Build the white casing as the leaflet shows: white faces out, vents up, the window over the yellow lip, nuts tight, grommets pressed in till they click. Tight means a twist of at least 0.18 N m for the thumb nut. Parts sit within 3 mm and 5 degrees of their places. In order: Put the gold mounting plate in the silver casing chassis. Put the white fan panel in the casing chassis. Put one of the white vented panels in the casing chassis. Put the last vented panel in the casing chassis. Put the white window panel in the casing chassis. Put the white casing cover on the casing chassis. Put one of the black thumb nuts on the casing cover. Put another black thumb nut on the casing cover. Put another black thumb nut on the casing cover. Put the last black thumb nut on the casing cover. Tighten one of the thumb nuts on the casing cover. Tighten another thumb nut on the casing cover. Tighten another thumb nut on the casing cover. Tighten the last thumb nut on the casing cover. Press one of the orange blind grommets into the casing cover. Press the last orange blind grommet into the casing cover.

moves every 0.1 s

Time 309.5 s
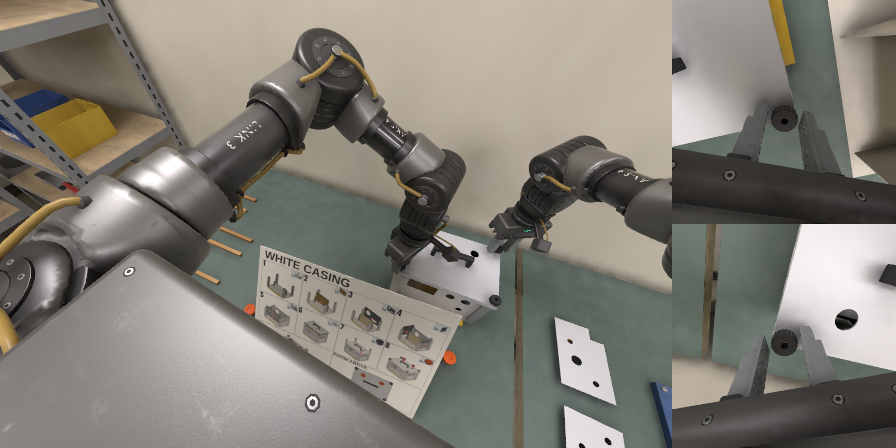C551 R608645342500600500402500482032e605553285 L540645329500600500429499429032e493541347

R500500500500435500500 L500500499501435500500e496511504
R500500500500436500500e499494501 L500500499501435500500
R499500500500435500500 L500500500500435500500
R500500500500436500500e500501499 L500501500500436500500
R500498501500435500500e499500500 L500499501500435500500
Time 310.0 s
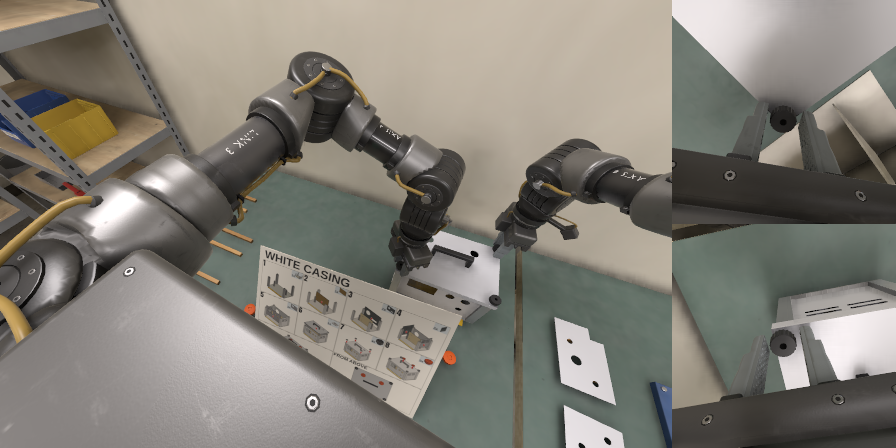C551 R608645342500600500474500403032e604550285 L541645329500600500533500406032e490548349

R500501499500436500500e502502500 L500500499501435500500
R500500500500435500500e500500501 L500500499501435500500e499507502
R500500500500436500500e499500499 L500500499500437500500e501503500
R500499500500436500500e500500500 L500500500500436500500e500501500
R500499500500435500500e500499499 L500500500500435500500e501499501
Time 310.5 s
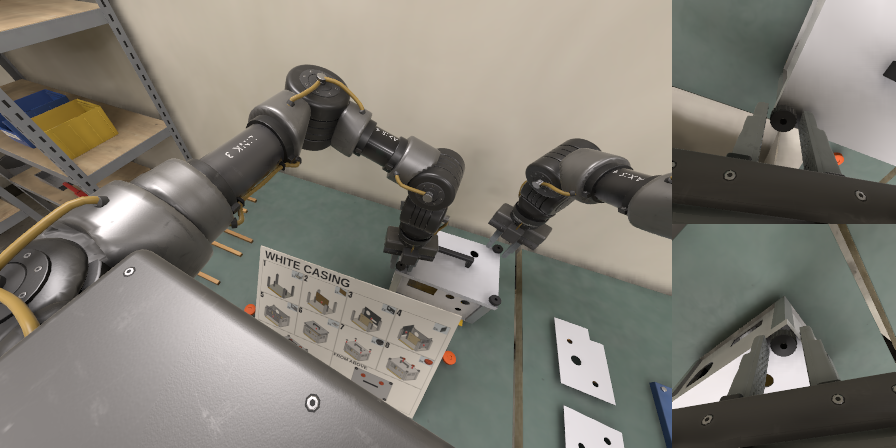C551 R608646342500600500576500435032e604551285 L541645329500600500599500489032e489552349

R500499500500436500500e501500500 L500500500500436500500
R500500500500436500500e500501499 L500499500500437500500e500498500
R500500499500436500500e501500499 L499500500500435500500e500500501
R500500500500436500500e500500500 L500500500501435500500e501494499
R500500500500436500500e500498500 L500500499500436500500
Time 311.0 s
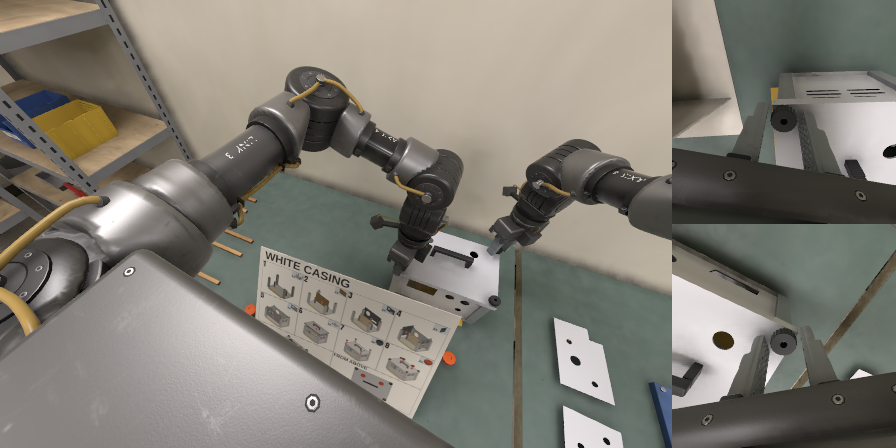C551 R608646342500600500592500539032e604551285 L540646329500600500553500585032e489552349

R500500500500435500500e501501500 L500500499500436500500e500499500
R500499500500436500500 L500499500500436500500e500500500
R499500499499435500500 L500500501500435500500
R499500499499449500481 L500500499500449500482
R500499500500473500500 L499500500500472500500
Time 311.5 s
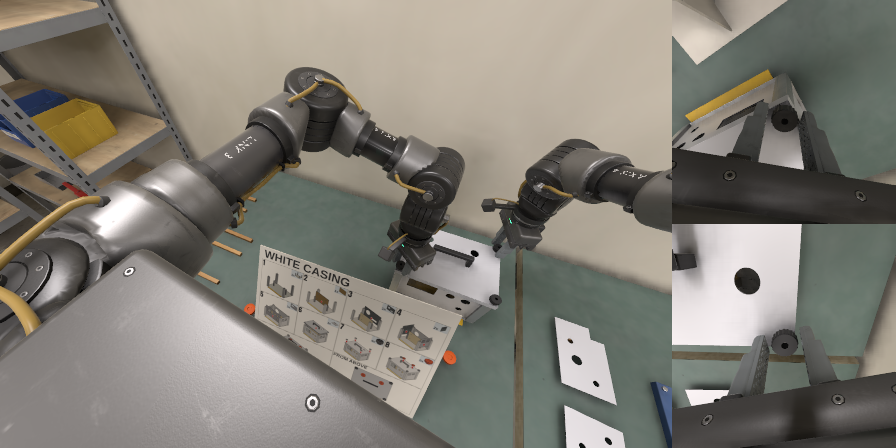C551 R608645342501600500509500600032e603547285 L540645329500600500452500588031e489553350

R500500500500492500500
hold
hold
hold
R501500500500514500500 L500500499500514500500e502494499
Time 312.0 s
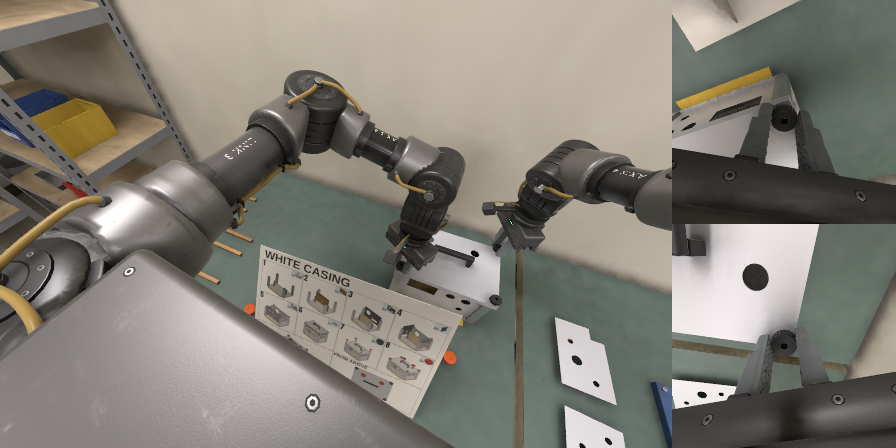C551 R608645342500600500503500600024e603547285 L541645329500600500446500584024e489553350

R501500500500538500500 L500500499500537500500
R501500500500557500500 L500500499500556500500
R501500499500563500500 L500500500500563500500e503486499
R501500499500565500500e502517498 L500500500500565500500
R501500499500564500500 L500500500500564501500
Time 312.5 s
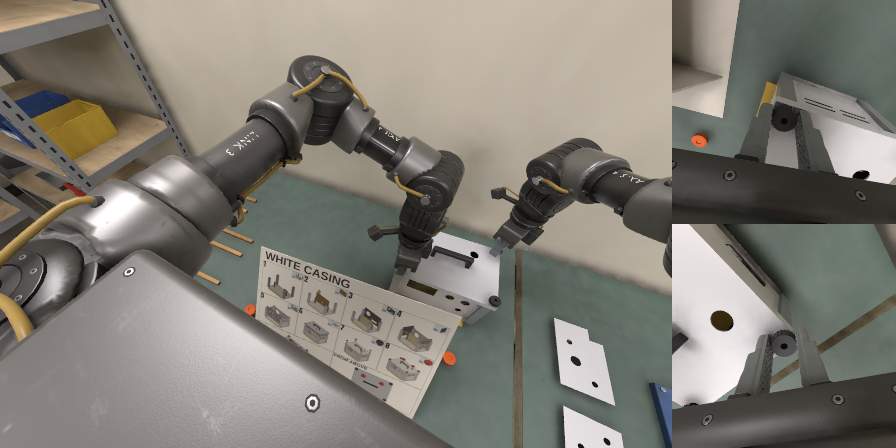C551 R608646342500600500585500553024e604553285 L541646329500600500540500592024e491548349

R500500499500565500500 L499500500500565501500e507485495
R500500499500565500500 L500500500500565501500
R500500499500564500500e501502499 L500500500500564501500
R500500499500564499500 L500500500500564500500
R500500499500564499500e502498499 L500500500500564500500e508484494
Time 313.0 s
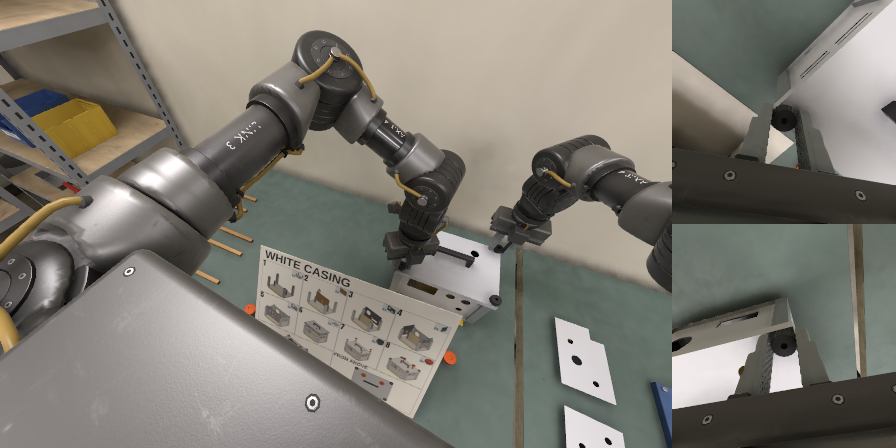C551 R608645342500600500590500456024e604557285 L541645329500600500599500515024e493541347

R500500499500564500500e501498499 L500500500500564501500
R500500499500564500500e500499500 L500500500500565500500
R500500499500565500500e500500500 L500500500500565500500e503494496
R500500499500564500500e501500500 L500500500500564500500
R500500499500564500500e501499500 L501500500500564500500e499501500
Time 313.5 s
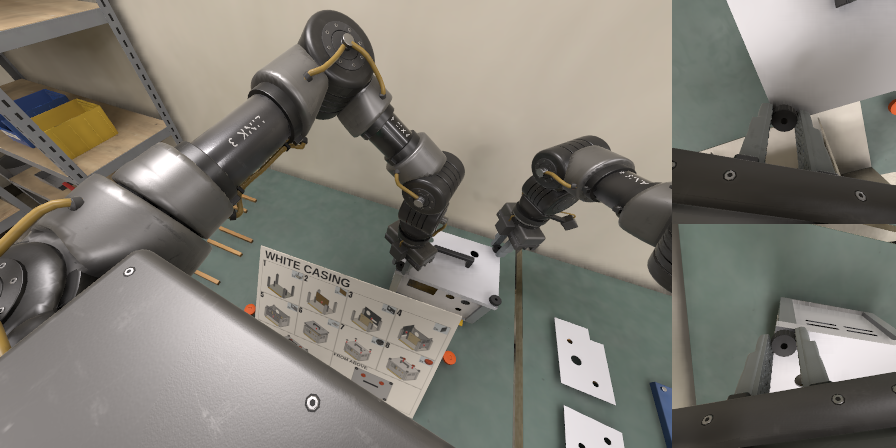C551 R608646342500600500488500401024e604557284 L540646329500600500546500411024e496535344

R500500500500564500500e500499500 L501500500500565500500e500501501
R500500500500564500500e500499500 L501500500500564500500e500504501
R500499500500564500500e500500500 L501500500500564500500e502500499
R500499500500565500500e500500500 L501500500500564500500e500500500
R500499500500564500500e499500500 L501500500500564500500e499500500
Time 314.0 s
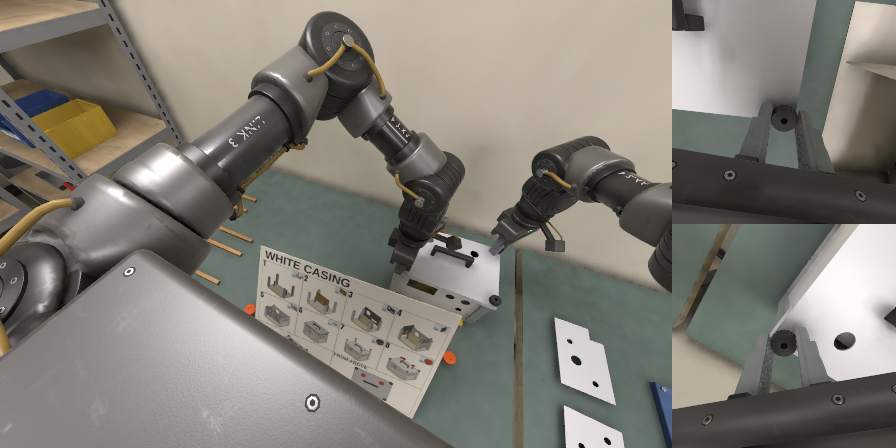C551 R608646342500600500406500467024e605557284 L540646329500600500442500419024e496535344

R500499500500565500500e499500500 L501500499500565500500e499500500
R500500500500500500500e500500500 L500500500500500500500e500500500
hold
hold
hold
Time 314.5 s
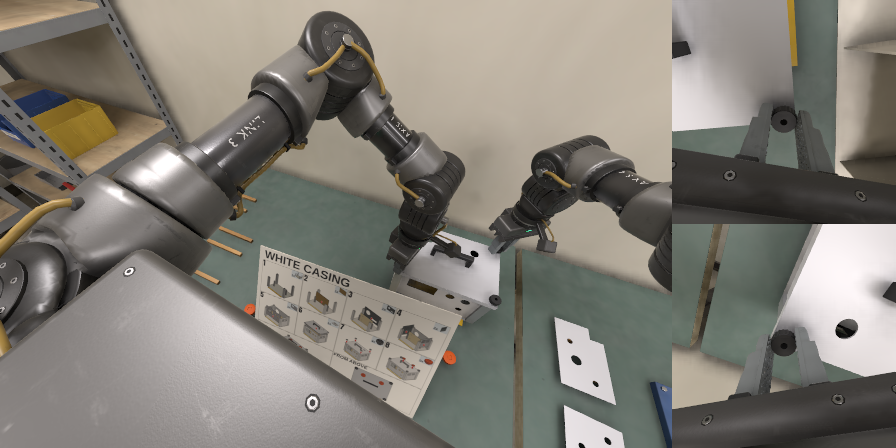C551 R608645342500600500403500478023e604557285 L540645329500600500433500426024e496535344

hold
L499500501500501500500
L499500501500511500500
L499500501500521500500e500499500
L499500501500518500500
L500500500
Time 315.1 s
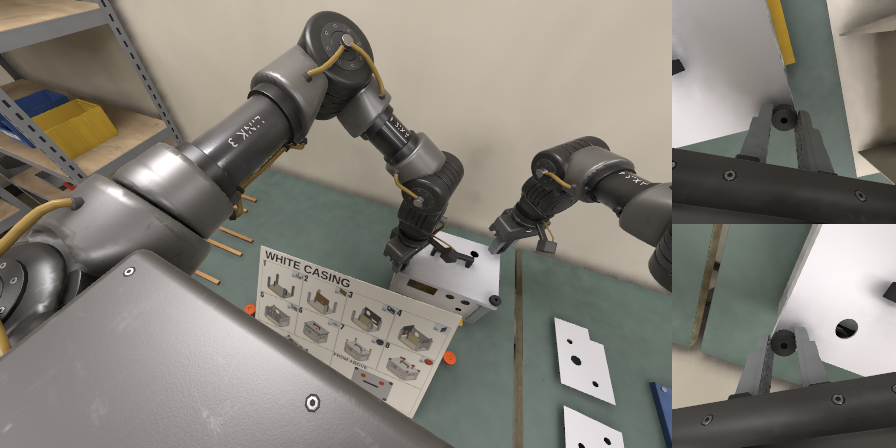C551 R608646342500600500403500478023e605557284 L540646330500600500420500441023e496535344

hold
hold
R500500500500500500510 L500500499500500501510
R500500500500500500509 L500500499500500500509
L500500499500500500500
hold
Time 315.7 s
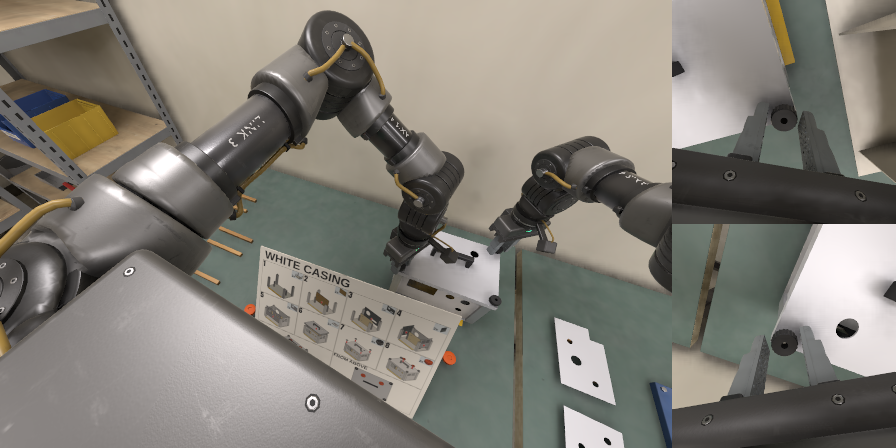C551 R608646342500600500402500478032e604557284 L540646329500600500419500441032e496535344

hold
hold
R500500500500488500500 L500500501500488500500
R500499501500467500500 L500500501500466500500
R500499501500451500500 L500500501500448500500
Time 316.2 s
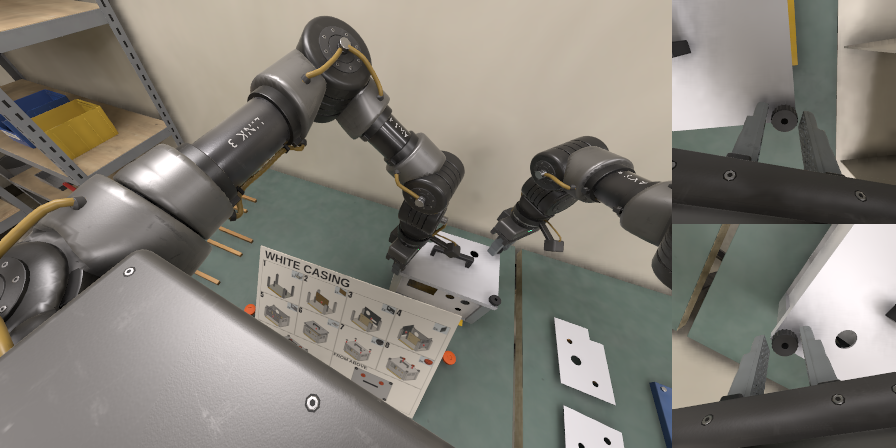C551 R608646342500600500409500460032e604556285 L540646329500600500432500426032e495537345

R499499501500445500500 L500500501500442500500
R499499500500444500500 L499500500500441500500
R499500500500444500500 L499500499500441500500
R500500500500443500500 L500500500500441500500
R500500500500444500500e499495500 L500500500500442501500e497511503
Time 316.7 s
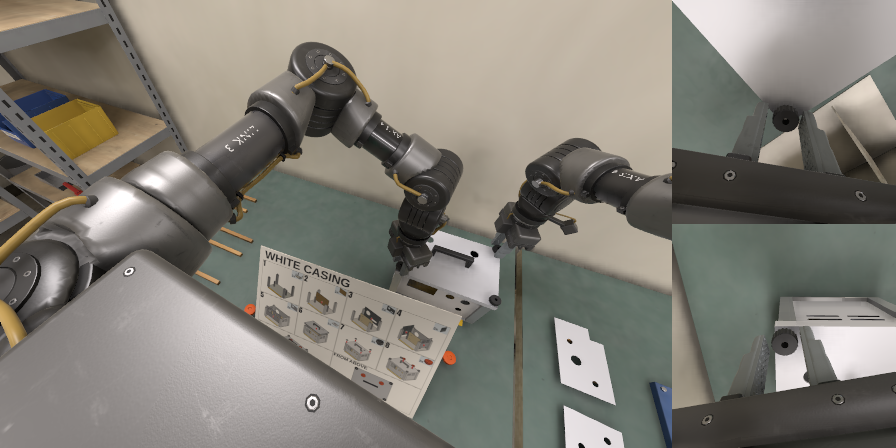C551 R608646342500600500492500400032e604551285 L540646330500600499537499407032e491544348

R500499500500444500500e501499501 L500500500500441501500
R500500499500444500500 L500500500501440500500
R500500499500444500500e502501500 L500500500501441500500
R500499500500443500500 L500500499500441500500
R500500500500455500481e500502499 L500500500500453500481
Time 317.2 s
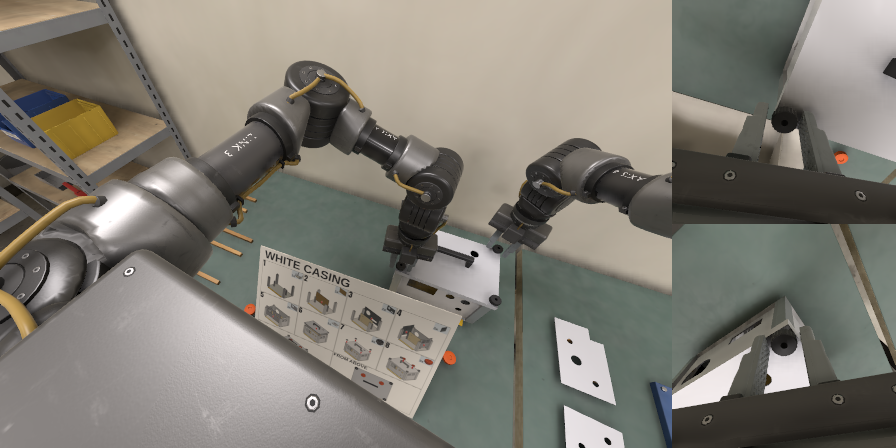C551 R608645342500600500578500437032e604551285 L540645330500600500599500483032e489550349

R500499501500476500500 L500500500500475500500
hold
hold
R500500500
hold
R500500500500513500500 L499500500500512501500
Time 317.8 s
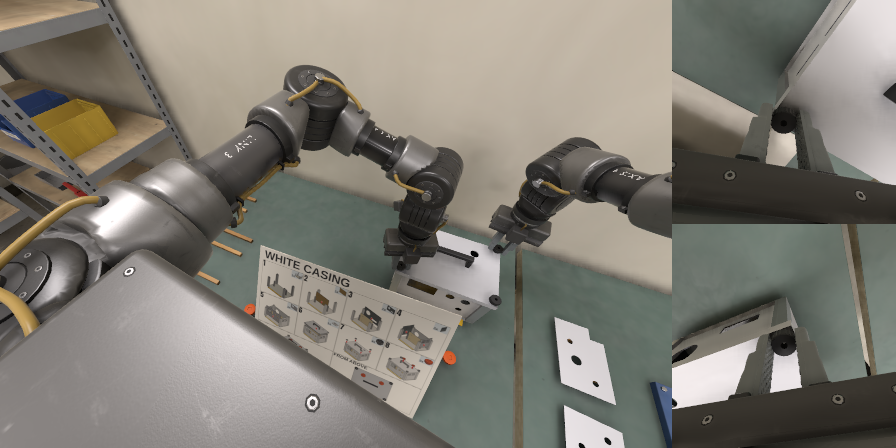C551 R608645342500600500585500447023e604550285 L540645330500600500600500496024e489552350

R500500500500536500500 L499500500500534501500
R500500500500555500500 L499500499500552500500e504486498
R500500500501562500500 L499500499500560500500
R499500500500500500500 L499500500500500500500
hold
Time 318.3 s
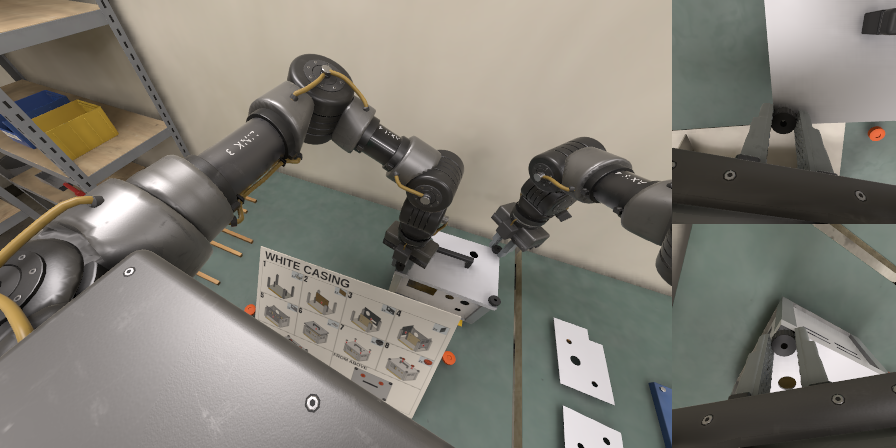C551 R608646343500600500540500408023e604555285 L540646330500600500583500444023e490549349

hold
hold
hold
R499500500500501500500 L500500500500501500500
R499500500500511500500 L500500500500511500500
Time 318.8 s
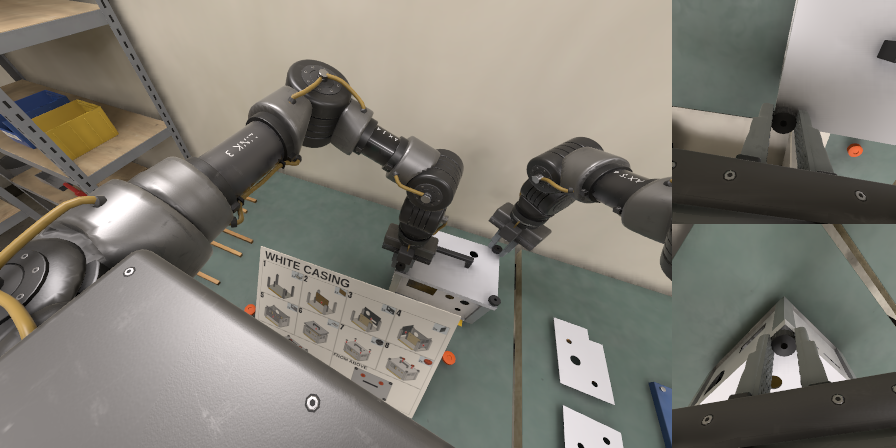C551 R608646343500600500556500417023e604554285 L540646330500600500591500458023e490550349

R499500500500521500500 L500500500500520500500
R499500500500518500500 L499500500500518500500
hold
L499500500500504500500
hold
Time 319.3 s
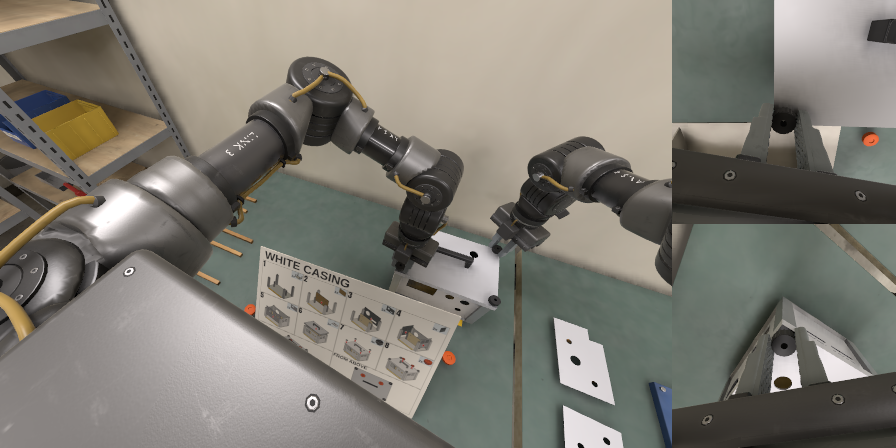C551 R608646342500600500539500408023e604555285 L540646330500600500582500443023e490549349

hold
hold
R499500500500509500500
R499500500500515500500
R499500500500513500500
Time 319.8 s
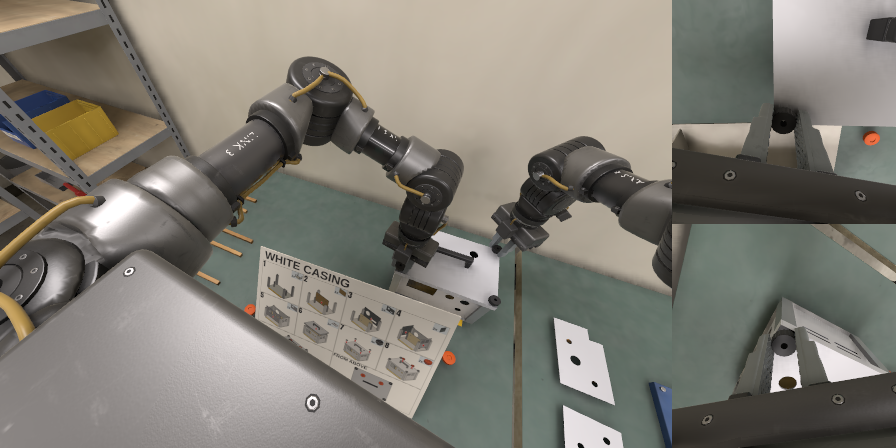C551 R608646342500600500528500404023e604556285 L540646330500600500581500442023e490549349

hold
hold
R499500500500502500510 L499500500500501500510
hold
R499500500500502500513 L499500500500501500513
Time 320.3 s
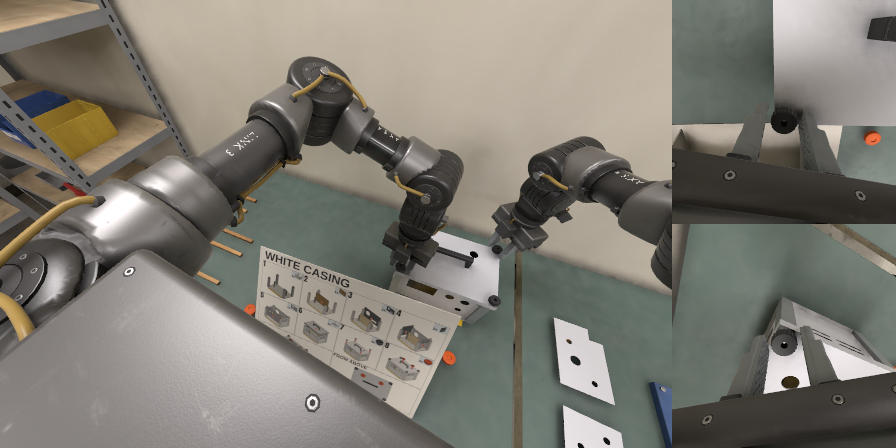C551 R608646342500600500525500403036e604556285 L540646330500600500581500441036e490549349

hold
R500497500 L500497500
R500486500 L500485500
R502475499500499500500 L497473501499500499500
R506468497503492496500 L483471505494502494500
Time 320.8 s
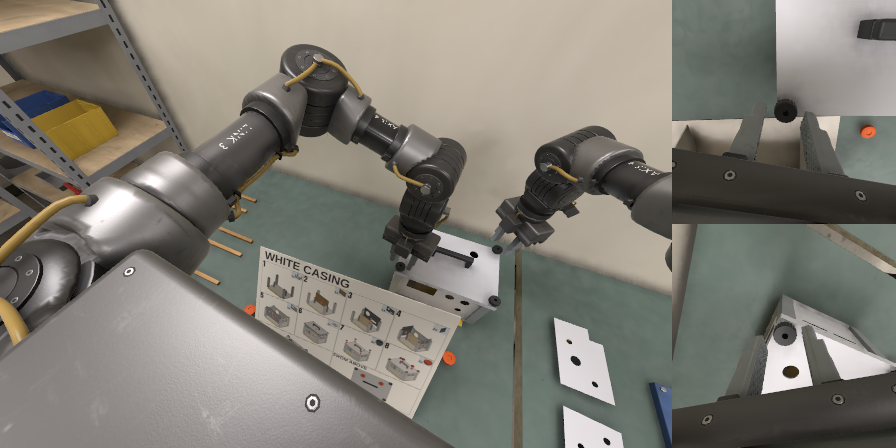C551 R608640342501600500526500403036e604553284 L539639330501600499580499441036e488545349

R512471494506485491497 L466478510490505488504
R520476493511479485500 L448489517489509482500
R524482492516476481500 L439497522492512478508
R527484490518474479500e543479459 L440503523503516475500e381517509
R528484488518473480500e540482457 L445504523514518474503
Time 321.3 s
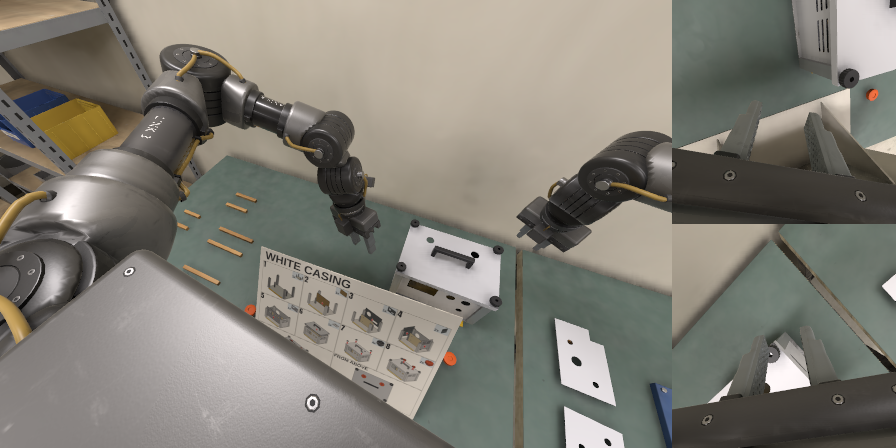C551 R620628338525593528562507422033e624540269 L515635339533594489560470426047e442547360

R527484486515471481500e534486460 L447505521519518473500
R526484486512471482500 L444506521518516473503
R523486489511478484497 L437507521512512475500
R519488491511486488500 L433508520504508479500
R512493494508494493500 L431508513499507483500
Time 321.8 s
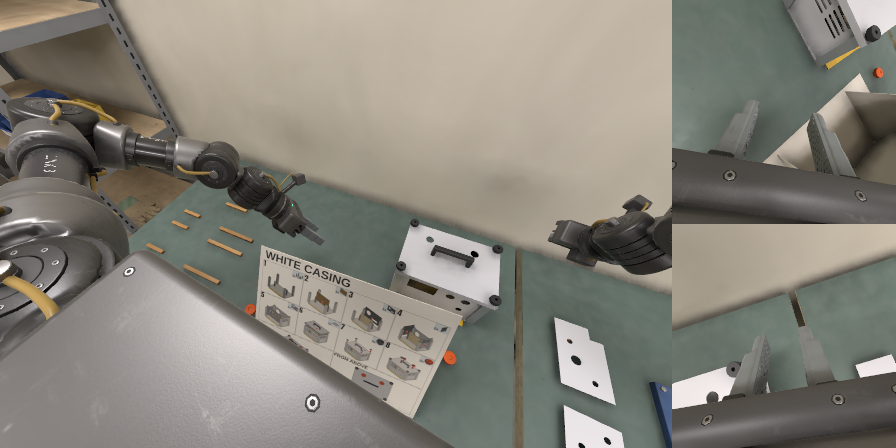C551 R632621333532576557587500451030e639536250 L484639350567574496530468410050e387558340

L432507502498509487500
L436504482502516494500
R501501501500500500500 L441502463509523501503
L448499447515528506500
L453497439518530510500
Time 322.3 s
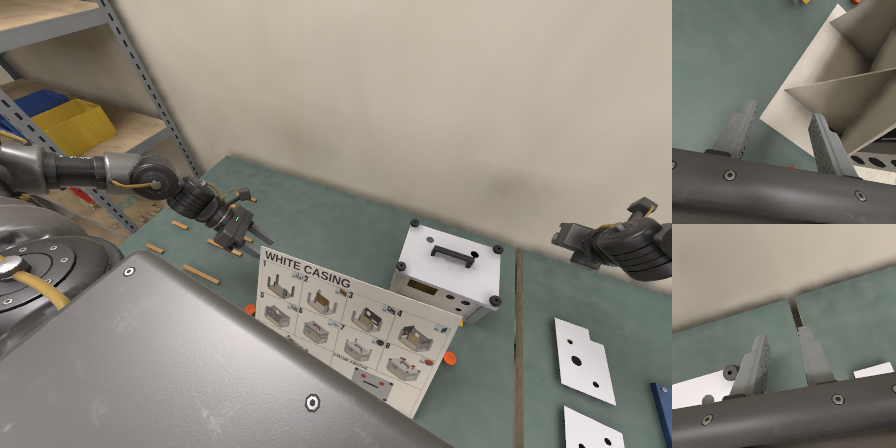C551 R632621333533575558587499451030e640537247 L454640334565574482496479402053e366555317

L458496438519531511500e478493462
L461499443518529511500e482494463
L470510457514523508500e489498475
L480523472509515506500
L491533487504508503500
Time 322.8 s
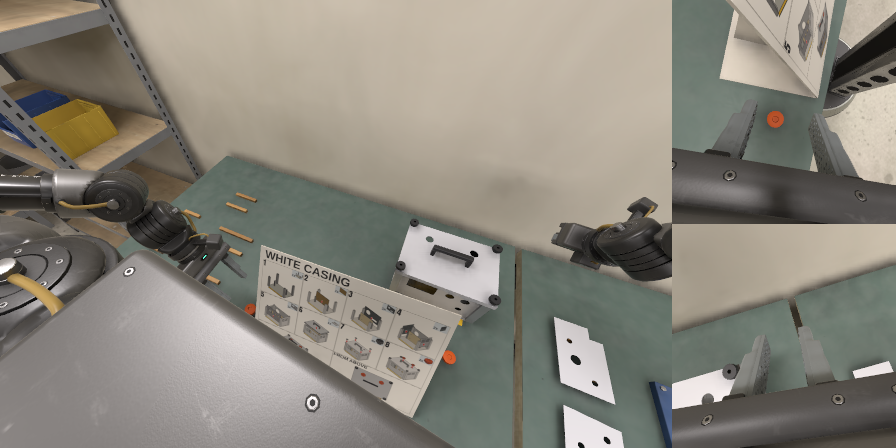C551 R632621333533574558587500451030e640537248 L439644313547586480461500408053e358553304

L497536496
L500537500
L500537500500500501500
L499535500
L499531500
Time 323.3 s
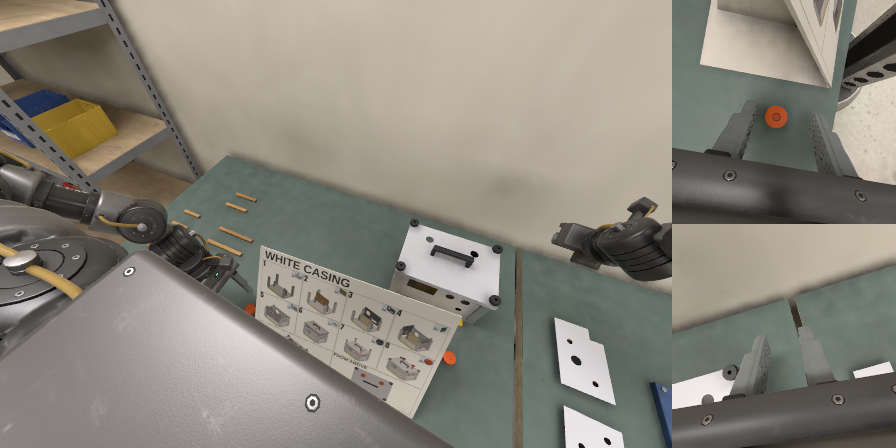C551 R632621333533575558587500451030e640537248 L438663312546587479459500409053e364557315

L500519500
L500507499
hold
hold
hold
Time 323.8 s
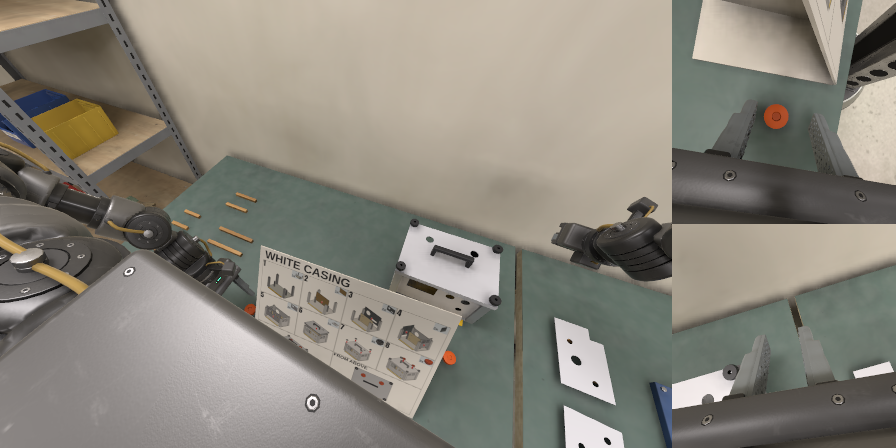C551 R632621333533575558587500451030e640537248 L438666312546587480460500408053e366559318

L501500501
L501502501500500500494
L502511501
L503520501500501500491
L504523501
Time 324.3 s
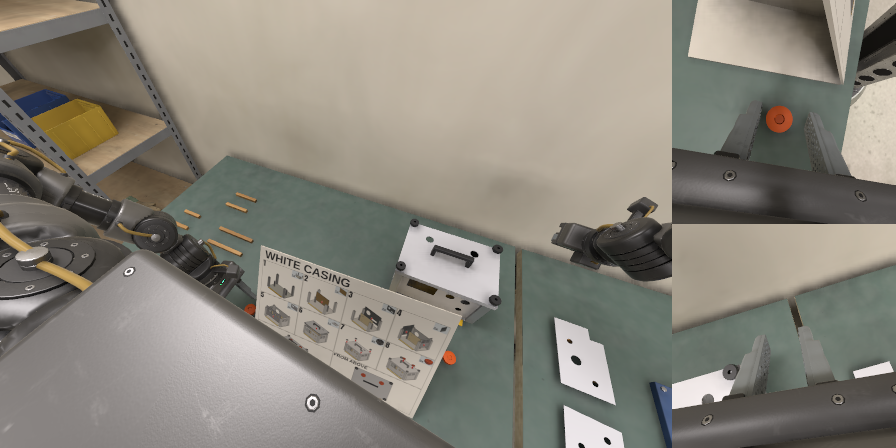C551 R632621333533575558587500451030e640537248 L439671313546587479459500409044e368561321

L503521501
L501517500e507512506
L500513500
L500507499
hold
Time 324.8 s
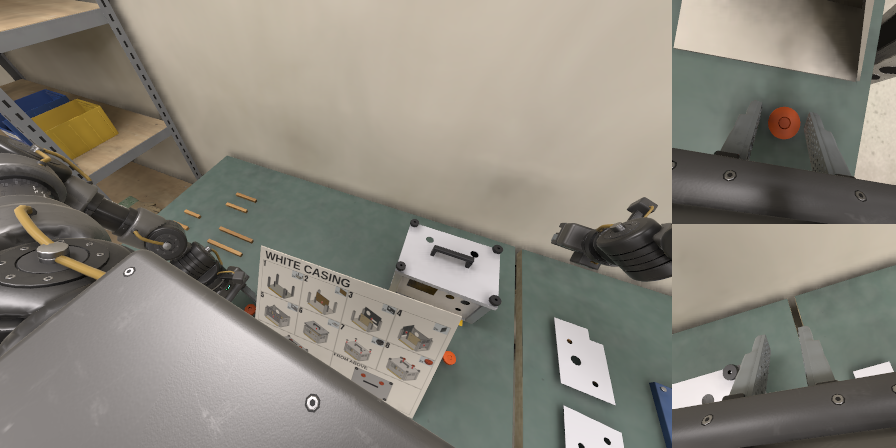C551 R632621333533575558587500451030e640537248 L440678313546587479459500409044e372566325

hold
L500500500500500500460
L500500500500500500460
L499500500500500500460
hold
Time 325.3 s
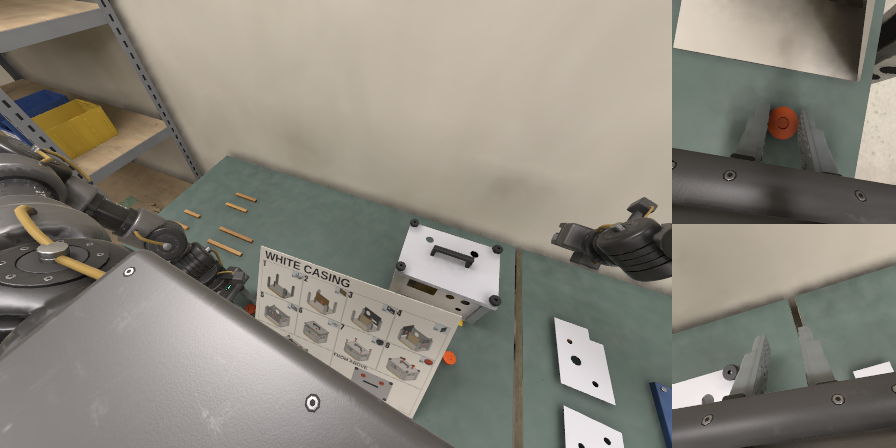C551 R632621333533575558587500451030e640537248 L440678313545587479459500409028e372566325

hold
hold
L501485500
L500469500
R500499499 L499456500
L498450499
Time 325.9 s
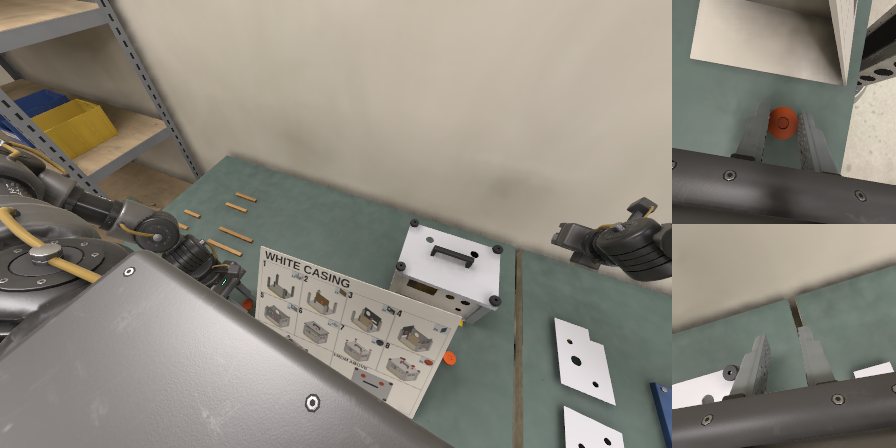C551 R632621333533575558587500451030e640537248 L440668313545587479459500409028e367560319

L498445500
L498444502500500500500
L502446507499499500500
L508449515498498500500
L521461530497495502500
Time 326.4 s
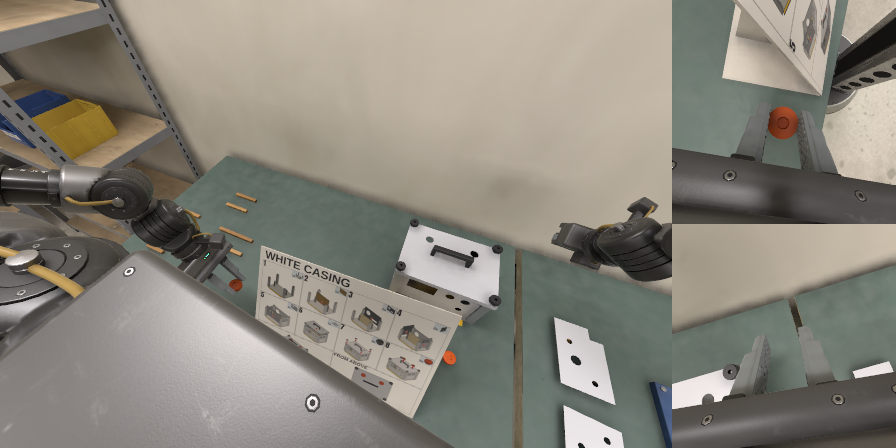C551 R632621333533574558587500451030e640537248 L440641316546587480460500408028e359551306

L534473545496492503500
L546481552496490504500
L551485550498489505500
L556487542501488507500e549503559
L561487534504487509500e560498561
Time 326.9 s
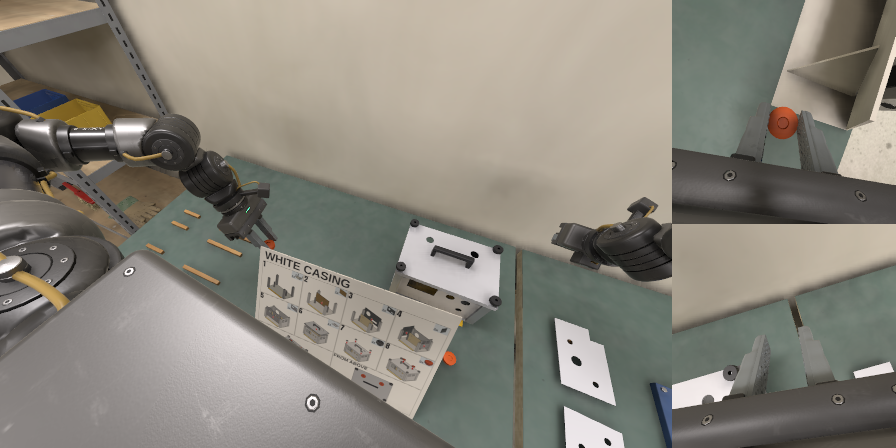C551 R632621333533575558587499451030e640537247 L461631338542589483477493403028e376555330

L564489527506486510500e570494559
L566491523506485509500
L568493518506483506500
L570496515506482502500
L572499510506480496500
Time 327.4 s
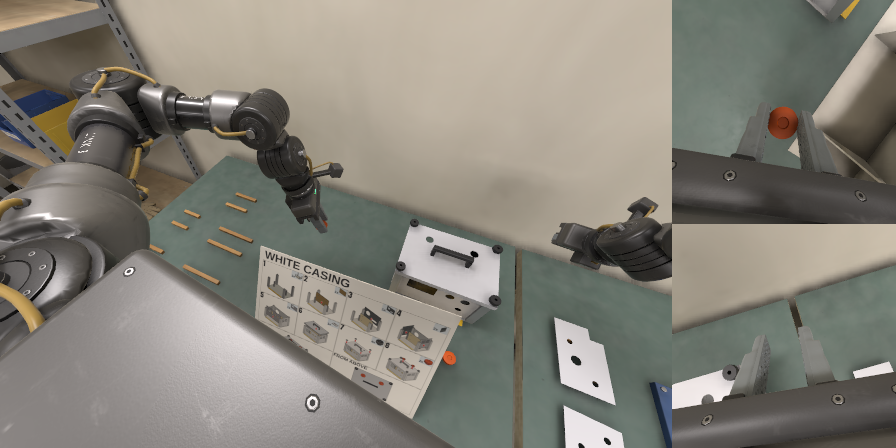C551 R632621333533575558587500451030e640537248 L495627349532595502504501400028e413552355

L572501506505479492500
L572502503505478489500e563508512
L573503503506478488500e567510507
L572505503505480489500e569510501
L572507502503482491500
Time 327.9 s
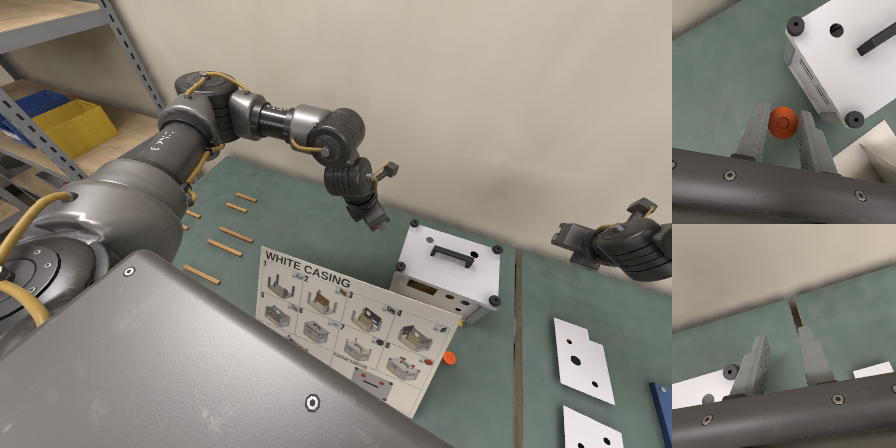C551 R632621333533575558587500451030e640537248 L531628352542587524540505409028e447557360

L571508502500485495500
L568509502498487497500
L560512502497490499500
L549516501497492500500
L530523501
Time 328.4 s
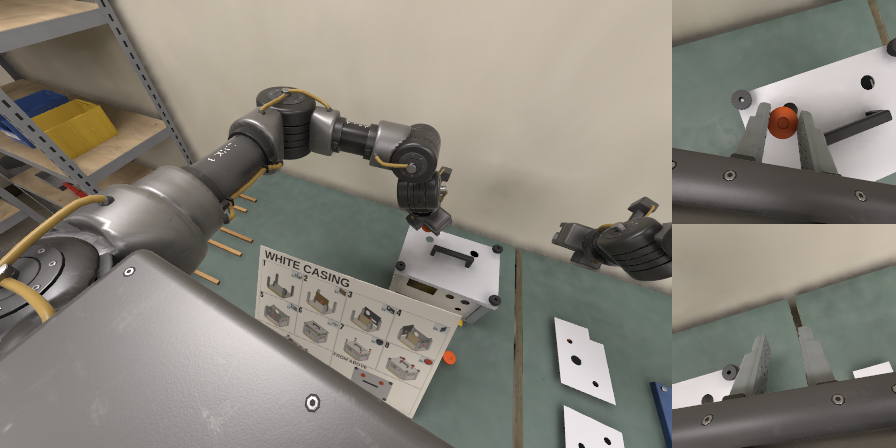C551 R632621333533575558587500451030e640537248 L563633353540587530558501419028e479561354

L511527501
L500520501
L497509501500500499500
hold
hold
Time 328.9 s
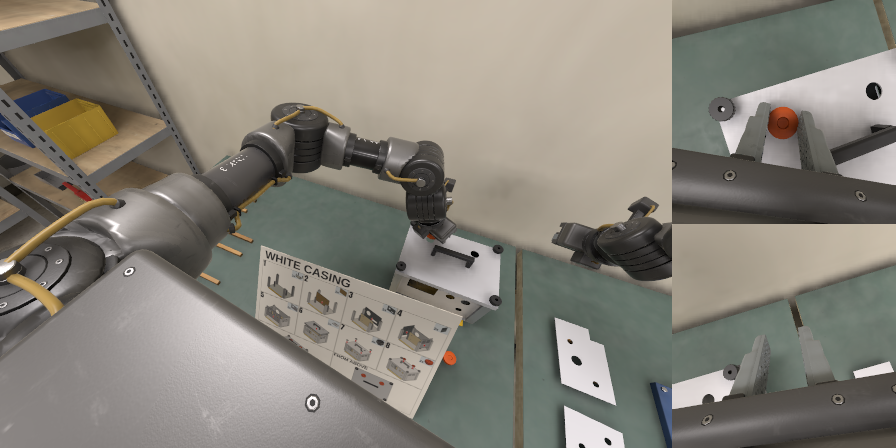C551 R632621333533575558587500451030e640537248 L567640353541586530559500420029e482566352

hold
L500502500
L500504500
L500505499
L500505499
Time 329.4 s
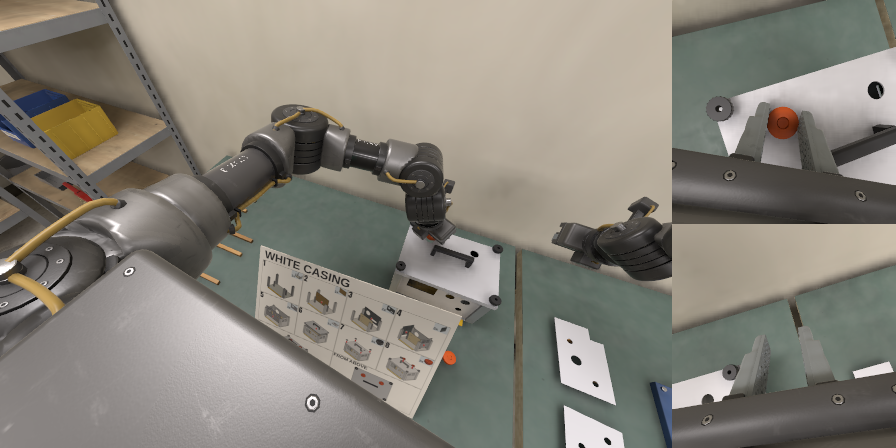C551 R632621333533575558587500451030e640537248 L567642353540586530559500420029e482567352

L500506499
L500506499
L500506499
L500506500
L500507500
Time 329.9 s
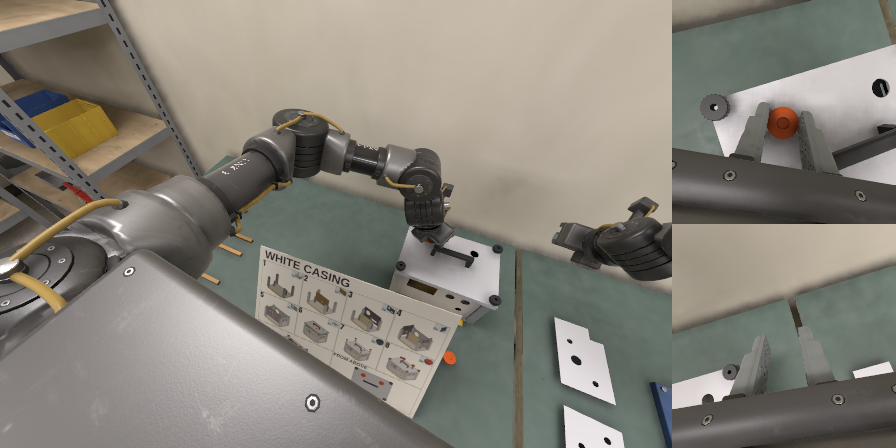C551 R632621333533575558587500451030e640537248 L567644353541586530559500420029e482569351

L500509500
L500511500
L500510499499500501500
L500511499499500501500
L500514499
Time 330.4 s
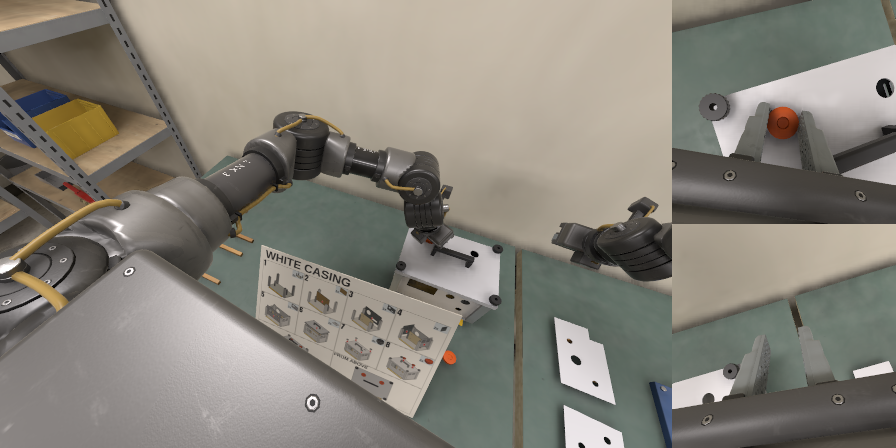C551 R632621333533574558587500451030e641537248 L567645354541586531560500420029e482570352

L500515499
L502502502500500500500
L501502500499500501500
hold
hold
